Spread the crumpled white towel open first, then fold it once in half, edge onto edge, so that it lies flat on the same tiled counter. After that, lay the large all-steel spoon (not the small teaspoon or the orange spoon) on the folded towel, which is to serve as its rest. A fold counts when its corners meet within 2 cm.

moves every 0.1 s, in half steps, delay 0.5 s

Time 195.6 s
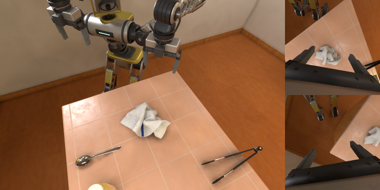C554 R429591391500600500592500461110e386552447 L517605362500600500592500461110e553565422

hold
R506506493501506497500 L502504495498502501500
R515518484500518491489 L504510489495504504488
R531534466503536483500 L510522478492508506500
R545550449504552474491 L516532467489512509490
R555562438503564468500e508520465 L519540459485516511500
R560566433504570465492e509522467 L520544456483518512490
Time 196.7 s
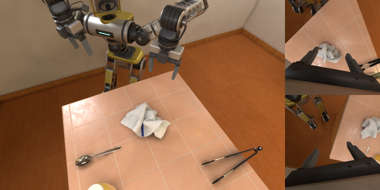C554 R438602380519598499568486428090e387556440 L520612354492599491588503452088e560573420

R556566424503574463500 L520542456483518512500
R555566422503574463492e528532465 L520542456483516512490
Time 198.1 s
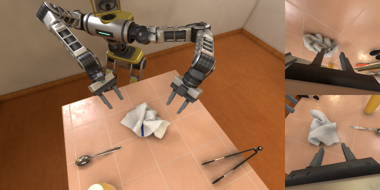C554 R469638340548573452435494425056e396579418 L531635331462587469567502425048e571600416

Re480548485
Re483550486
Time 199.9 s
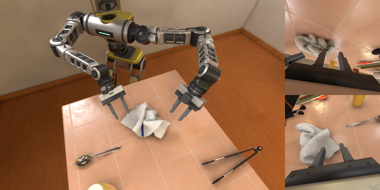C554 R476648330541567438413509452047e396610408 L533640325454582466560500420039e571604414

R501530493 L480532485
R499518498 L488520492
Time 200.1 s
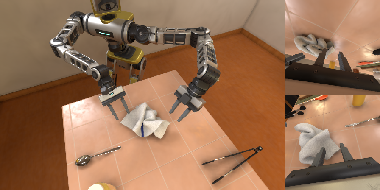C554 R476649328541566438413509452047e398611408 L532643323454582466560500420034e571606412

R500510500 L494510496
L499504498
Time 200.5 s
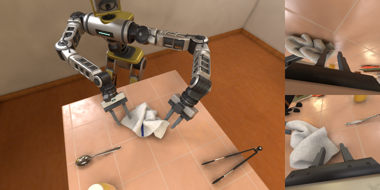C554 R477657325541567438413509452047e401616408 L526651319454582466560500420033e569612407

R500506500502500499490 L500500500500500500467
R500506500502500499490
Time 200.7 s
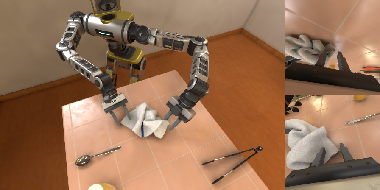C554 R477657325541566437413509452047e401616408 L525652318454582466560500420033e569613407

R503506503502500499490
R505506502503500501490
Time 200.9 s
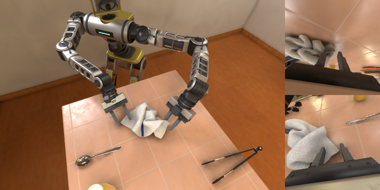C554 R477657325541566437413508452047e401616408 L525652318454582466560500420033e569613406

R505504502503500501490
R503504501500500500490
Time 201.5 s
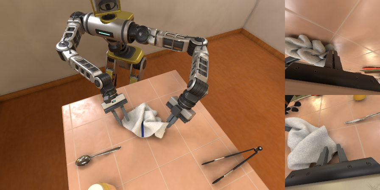C554 R477657325541567438413509452019e402616408 L525652318454582466560500420003e569613407

hold
hold
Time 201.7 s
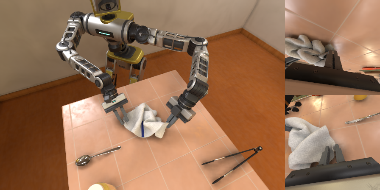C554 R477657325541566437413509452010e401616408 L525652318454582466560500420003e569613407

hold
R498506501501500502490
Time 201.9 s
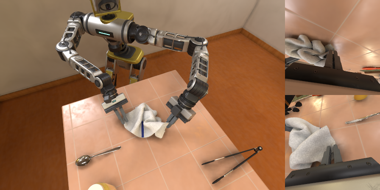C554 R477657325542566438413509452005e401616408 L525652318454582466560500420003e569613407

hold
hold
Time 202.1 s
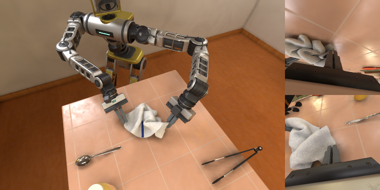C554 R477657325542566437413509451005e401616408 L525652318454582466560500420003e569613407

hold
hold
hold
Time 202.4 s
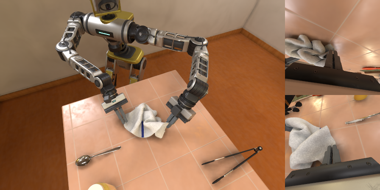C554 R477657325542566437413509451004e401616408 L525652318454582466560500420003e569613407

hold
hold
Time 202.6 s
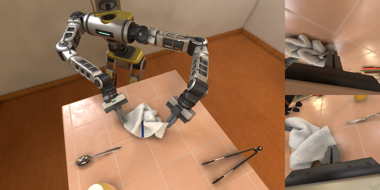C554 R477657325542566437413509451004e401616408 L525652318454582466560500420003e569613407

Re501502497 Le500492500
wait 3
Re501502497 Le496462502
Le495444502
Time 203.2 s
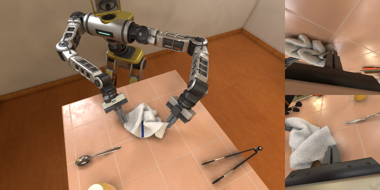C554 R477657325542566437413509451004e401616408 L525652318454582466560500420003e569613407

Le490438498
Le487440495
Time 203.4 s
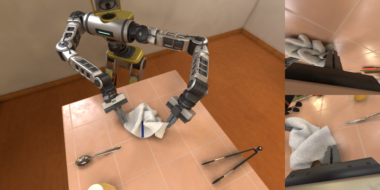C554 R477657325542566437413509451004e401617408 L525652318454582466560500420003e569612407

R500506500e504486500 Le493468499
Re507472501 Le498492501
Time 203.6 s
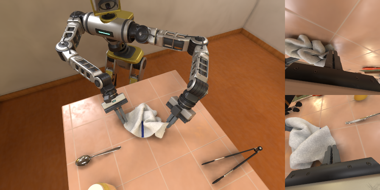C554 R477657325542566437413509451004e401617408 L526652318454582465560500420003e569611407

Re509468500
Re510468502
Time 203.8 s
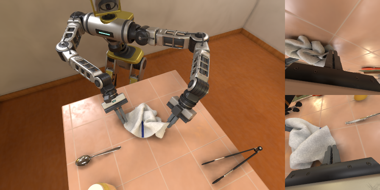C554 R477657325542566437413509451004e401617408 L525652318454582466560500420003e568604407

R498504501e508470503 L502498499503502497500
R500494504503496503500e500480504 L505490502508506488500
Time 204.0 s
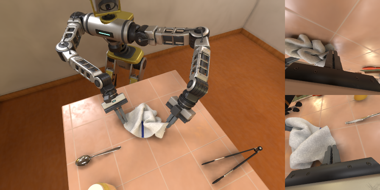C554 R477657325542566437413509451004e401616408 L525652318454582466560500420003e567600407

R503480512503490503500 L508480507513512476500
R505460520503484503500 L511464515521522460500
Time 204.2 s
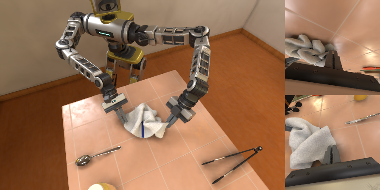C554 R477657325542566437413509451004e402612408 L525652318454582466560500420003e567600407

R505444526502478505500 L515448518527528448500
R505434535503476507500 L517438523525532445500
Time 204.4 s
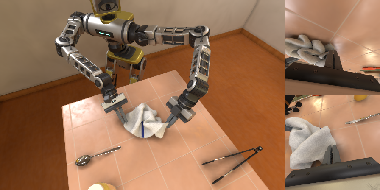C554 R477657325542566437413509451004e403609409 L525652318455583466559500419003e567599406

R509430544503476507500 L524434529521534449500e435428483
R512424556502478510500 L536428536509530461500e469446514
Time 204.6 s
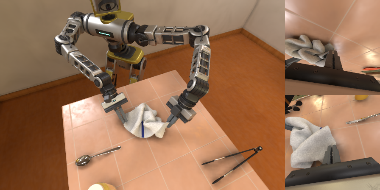C554 R478655327543567440415508448004e402607409 L526650319461588473556499417003e564595404

R514422564503480512500 L543426542498528472500e504464542
R517420571502480514500 L548426548494528481500e524476557
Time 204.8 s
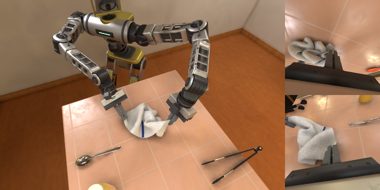C554 R478649329546569444419507442004e400605409 L528644321477596485546498411003e557585399

R516420574502480514500e503438521 L546428549493528484500
R513418573502482514500e506438524 L546428549491528484500
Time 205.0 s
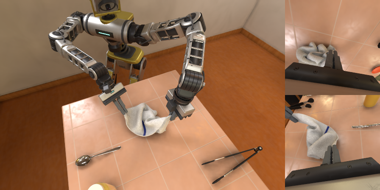C554 R479641334549571449424506435004e398601410 L530637324495600495533497406003e549577397

R515418572502482514500e511446524 L548426548490528483500
R516420574502482514500 L548426548490528483500
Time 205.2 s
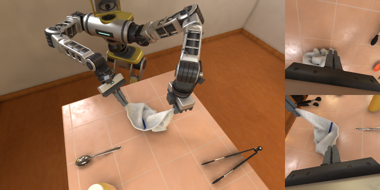C554 R480632341550573454429503429004e396595411 L535628329506600494522493403003e550573402

R516420574502482514500 L546426547491528484500
R516418574502482514500 L546426547491528484500
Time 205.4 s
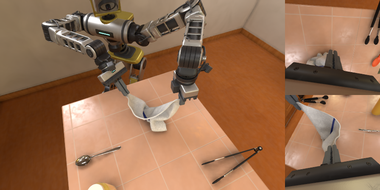C554 R482623350549577458435500424004e396588413 L540620334511599490511489401003e553571409

R515420572502482514500 L545426546490528483500e506494561
R514424570501482513500 L544428544491526484500e500490557
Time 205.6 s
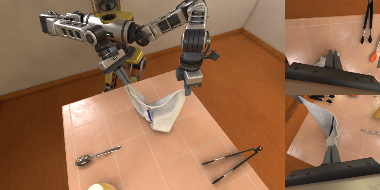C554 R484614358547579461440497420004e397582416 L546612339516598485499485401003e556570416

R511430563500484511500 L538434540492524486500
R508448547501488508500e527466531 L529452531495518489500
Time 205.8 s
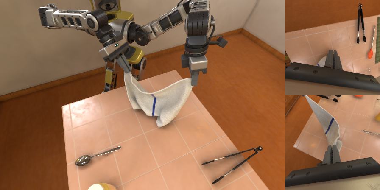C554 R485605366545582465446494416004e399577419 L551603345520596479488481403003e559570423

R506468528502492505500e521472528 L519470518497510493500
R503486512 L508486507
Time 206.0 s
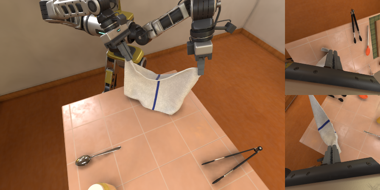C554 R487596374543585469452492412004e403572423 L556595350523593473476479405003e560570430

L501496502499502498500
R500500500
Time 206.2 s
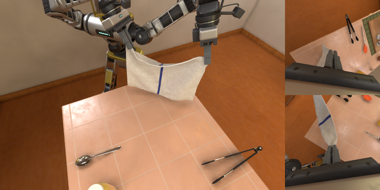C554 R488588382541587471458490410004e406568426 L560587355525591467466477409003e560570436

hold
hold
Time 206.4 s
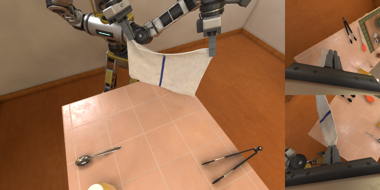C554 R489584385540588473462490408004e408565429 L563584357526590465461477411003e560570438

hold
hold
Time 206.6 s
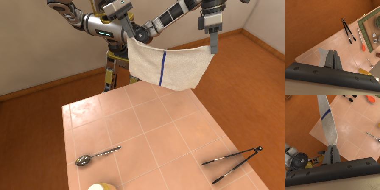C554 R489584386540588474462490408004e409564430 L563583357527590465461477411003e560570438

hold
hold
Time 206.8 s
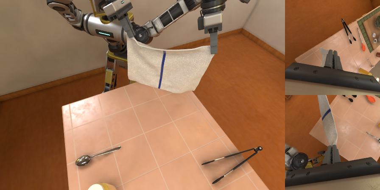C554 R489583386540588474462490408004e408564430 L563583357527590465460477411003e560570438

hold
hold
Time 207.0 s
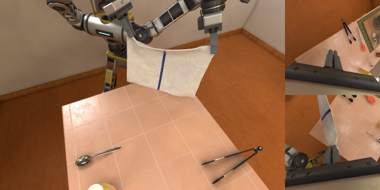C554 R489583386540588474462490408004e408564430 L563583357527590465460477411003e560570438

hold
hold
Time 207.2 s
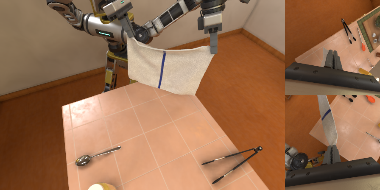C554 R489583386540588474462490408004e408564430 L563583357527590465460477411003e560570438

hold
hold
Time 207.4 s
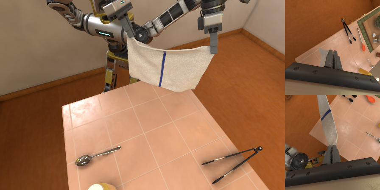C554 R489583386540588474462490408004e408564430 L563583357527590465460477411003e560570438

hold
hold
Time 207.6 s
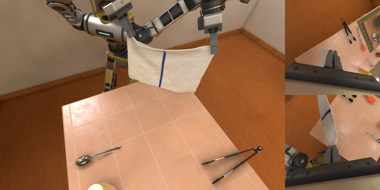C554 R489583386540588474462490408004e408564430 L563583357527590465460477411003e560570438

hold
hold
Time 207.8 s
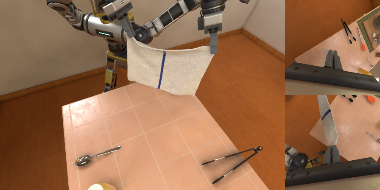C554 R489583386540588474462490408004e408564430 L563583357527590465460477411003e560570438

hold
hold
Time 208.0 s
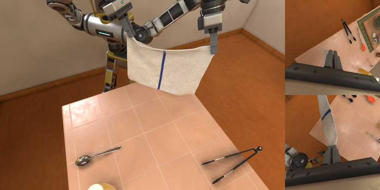C554 R489583386540588474462490408004e408564430 L563583357527590465460477411003e560570438

hold
hold
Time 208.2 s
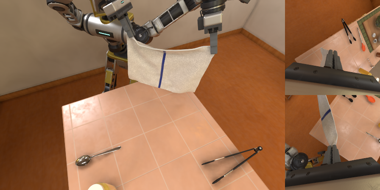C554 R489583386540588474462490408004e408564430 L563583357527590465460477411003e560570438

hold
hold
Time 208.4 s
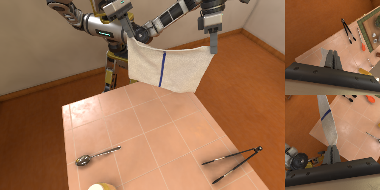C554 R489583386540588474462490408004e408564430 L563583357527590465460477411003e560570438

hold
hold
